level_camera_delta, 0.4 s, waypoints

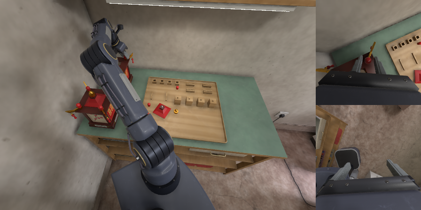R 545 375 -307, 0 100 0, 47 0 -88, 110. L -211 521 750, 24 92 33, 81 0 -59, 34. Base. Head 62 55. Camera 723, 0 82 57, 100 0 0

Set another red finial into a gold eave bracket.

R500500500500500500500 L501475493500499500501 B500500500
